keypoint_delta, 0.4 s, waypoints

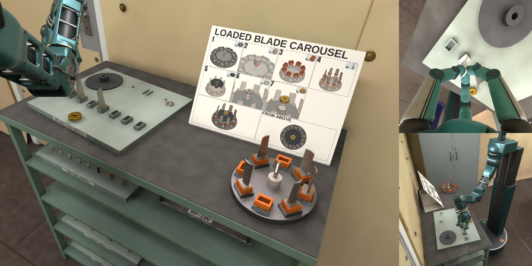R -408 424 867, 0 100 0, 95 0 -32, 2, tips 0 -11 153, 7 4 151, -7 4 152. Base. Camera 523, 2 59 80, 100 -4 0

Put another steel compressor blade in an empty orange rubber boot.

R509476493494497529518497531t500524485i480487484m523485481 B500500500
